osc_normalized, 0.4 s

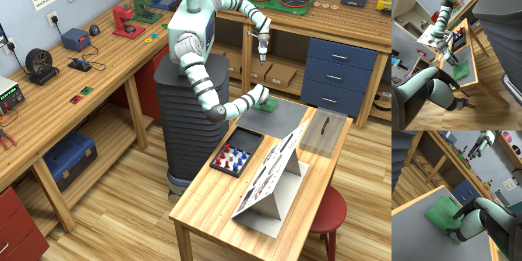R 370 -80 36, 3 11 -99, 25 96 11, 15, tips 13 20 104, 13 58 106, 5 37 62. L 325 160 143, 0 0 -100, -24 97 0, 16, tips 13 -19 105, 12 -59 105, 5 -36 62. Base. Camera 451 -1616 1320, -21 69 -69, 97 23 -6

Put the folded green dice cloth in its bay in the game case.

[-0.001, 0.000, -0.116, 0.000, 0.000, 0.000, 0.63, 0.000, 0.000, 0.000, 0.000, 0.000, 0.000, 0.000, 0.000, 0.000, 0.000, 0.000, 0.000, 0.000, 0.000, 0.000, 0.62, 0.000, 0.000, 0.000, 0.000, 0.000, 0.000, 0.000, 0.000, 0.000, 0.000, 0.000, 0.000]
